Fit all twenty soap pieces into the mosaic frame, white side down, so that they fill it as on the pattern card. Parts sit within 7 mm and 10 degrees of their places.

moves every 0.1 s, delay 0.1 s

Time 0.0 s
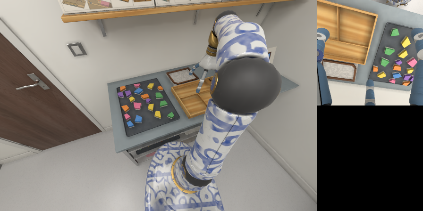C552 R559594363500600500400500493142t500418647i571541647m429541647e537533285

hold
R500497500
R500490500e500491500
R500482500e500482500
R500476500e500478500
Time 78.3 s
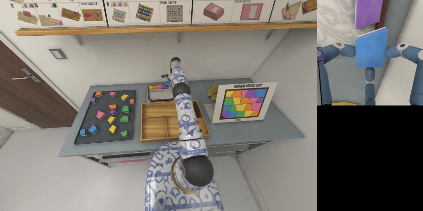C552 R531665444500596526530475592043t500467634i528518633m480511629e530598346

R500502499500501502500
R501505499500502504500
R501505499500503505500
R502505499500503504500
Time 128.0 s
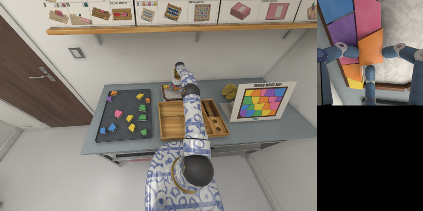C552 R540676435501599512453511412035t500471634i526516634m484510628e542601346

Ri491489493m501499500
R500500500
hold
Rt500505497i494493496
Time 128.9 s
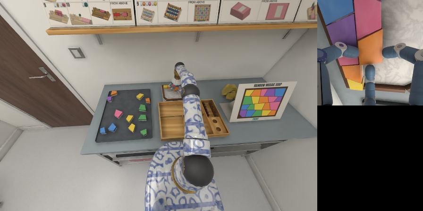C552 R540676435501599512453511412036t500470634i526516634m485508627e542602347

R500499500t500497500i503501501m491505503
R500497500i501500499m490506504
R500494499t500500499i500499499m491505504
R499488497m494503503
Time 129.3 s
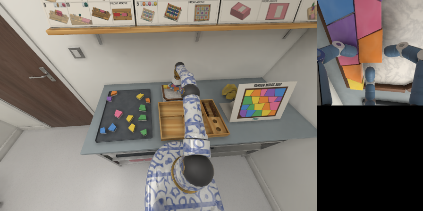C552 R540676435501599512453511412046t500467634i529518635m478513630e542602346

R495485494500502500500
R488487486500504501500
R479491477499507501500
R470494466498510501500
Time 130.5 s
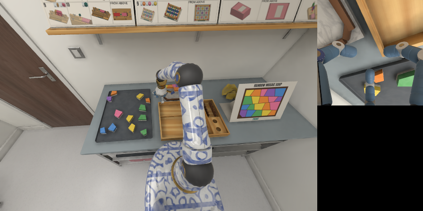C552 R503669394501600509421506439049t500467633i529517633m472516633e526560326

R455498451497514501500
R454498452497514501500
R455498452497514501500
R457499453498514501500
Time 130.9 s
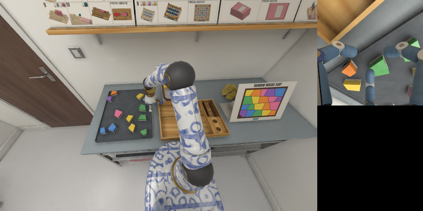C552 R484668373501600505410503457049t500467633i529517633m472516633e516553316

R458501453498514501500
R459504454497514501500
R461507456497513501500
R463509459498512501500
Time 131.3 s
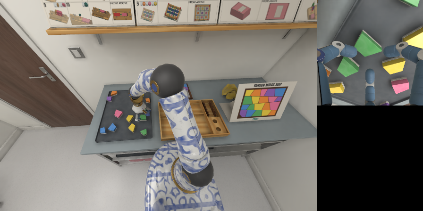C552 R466669353500600503403501477049t500467633i529517633m472516633e506550308

R468508466499510500500e477503485
R477507475499507500500e482504489
R486505484499504501500e490503494
R494502493
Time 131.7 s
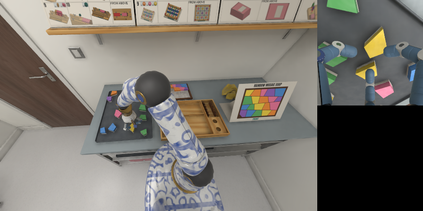C552 R453672338501600501400501492049t500467633i529517633m472516633e497551301

hold
hold
hold
R500508500t500499501i501500502m498502503
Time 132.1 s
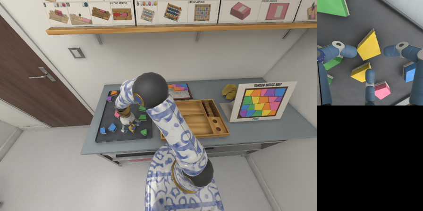C552 R451673336500600500400500494049t500467633i529517633m472516633e496551301

R500516500
R500518501
R500514500t500499501
R500508500
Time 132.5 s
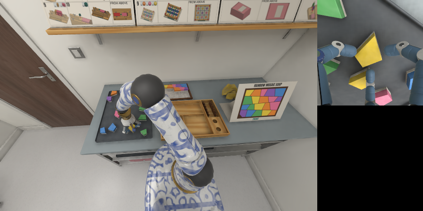C552 R451679336500600500400500493052t500466634i530517635m470518635e493554303

hold
hold
hold
Rt500506498i495498497m505497497
Rt500512498i490495497m510494497
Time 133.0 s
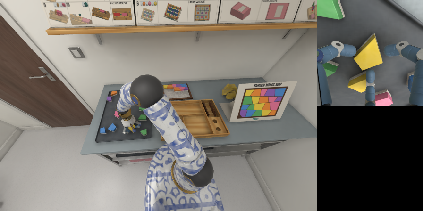C552 R451681336500600500400500493052t500466635i530517635m470518636e492555304

Ri490495497
Rt500507499i495497499
Rt500494501i498499499m503498498
R500500500t500497499i494496496m507495495
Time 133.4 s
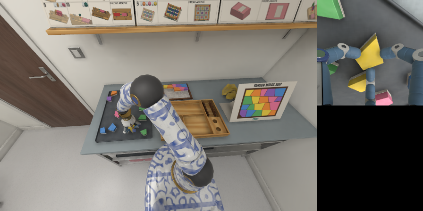C552 R451680336500600500400500493038t500474634i523514633m476515634e493555304

Rt500502497i490494494m511493493
Rt500507496
Rt500509495i492495496m509494495
Ri493494497m507493496
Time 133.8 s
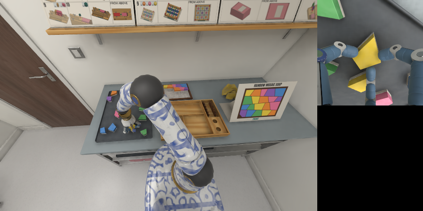C552 R451680336500600500400500493036t500469634i520512631m480513632e493555303

Rt500509495m507492496
Rm506491496
hold
R500498500
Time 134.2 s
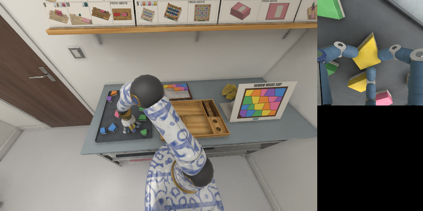C552 R451680336500600500400500493035t500469634i519511632m480513632e493555304

R500493500t500509495i495494496m506490495
R500485500
R500477499
R501473501500502500500
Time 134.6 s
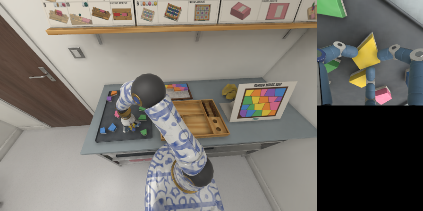C552 R451676336500600501400500493035t500469634i519511632m479513632e494554302

R504473505500504499500i496494497m505490496
R511477513500509499500
R520484524500517500500
R529488535501525501500
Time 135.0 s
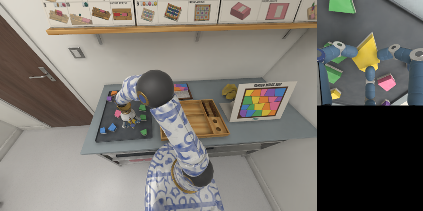C552 R454665340500600501400500504036t500468634i519510632m479512633e499549299

R537490543501531501500
R541491547502534500500
R542495550502536500500i497495498m505490495
R542498551502537501500
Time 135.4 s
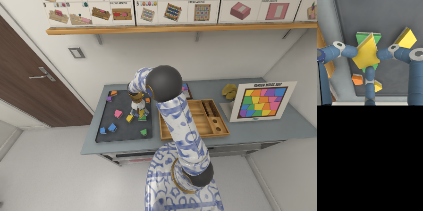C552 R470661359500600503413499549035t500468634i519509632m479512633e504548303

R542500552502537502500
R543500550502537502500
R544500549502536502500
R544500549503536502500
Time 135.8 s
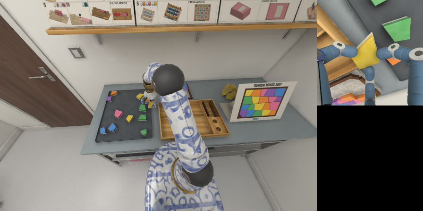C552 R488661381499600505452496588036t500468634i520509632m479512633e508552312

R543500550503536502500
R543501550502536502500
R543503551502537503500
R543505552503537503500
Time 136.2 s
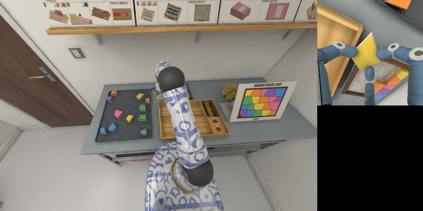C552 R507662402499600507504493600036t500468634i520508632m478512633e512561323

R543508552503536503500
R540510550503534504500
R538509545503531504500
R531507536502525503500
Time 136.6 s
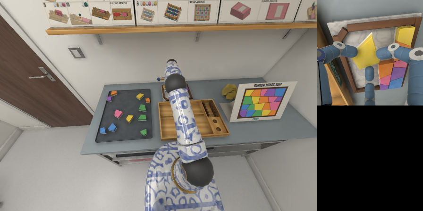C552 R524665424499600510555492583036t500468634i520508632m478511633e519579338

R521504525502517502500
R512503515502510501500
R505501506
R501500502
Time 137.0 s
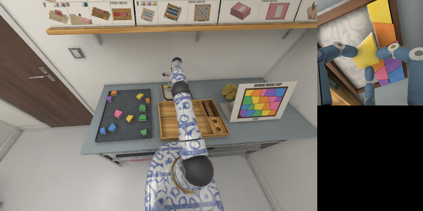C552 R533667433499599512572493569036t500468634i520508632m478511633e528596345

hold
hold
R500500500501500501500
R499503500502500502500
R498505500502499502500t500510494i497496498m507491495
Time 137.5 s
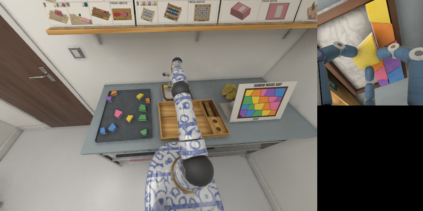C552 R533667434498599513572492569036t500468634i520508632m478511633e529596345

R498505500
R499505500
R501505501
R501504502
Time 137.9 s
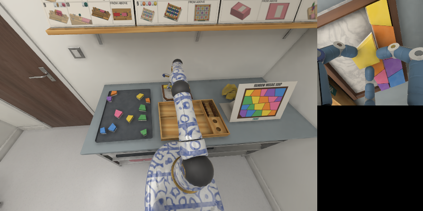C552 R532669434497599514572492569036t500468633i520508632m478512633e528594345

R502504503
R502505503
R501505502
R500505500500500501500
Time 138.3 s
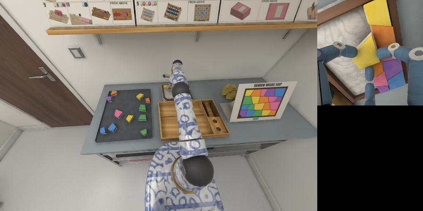C552 R533672435497599514572492569036t500468633i520508632m478512633e529598346

R500506500
R500506501
R500505502
hold
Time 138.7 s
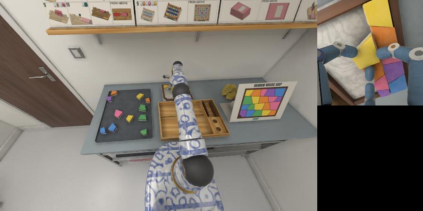C552 R533674435496599514572493569036t500468633i520508632m478512633e530600346

hold
hold
Rt500506497i498498499m504495497
Rt500501500i500499500m500499500
Rt500499501i501500500m499500500
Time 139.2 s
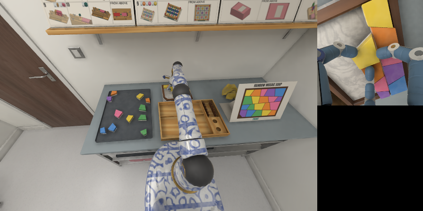C552 R533675436496599514572493569036t500468633i520508633m478512633e530601346

R499500499i502501500m498501500
Rt500497503i503502500m497502500
Rt500495506i510508503m492505503
Rm493505503
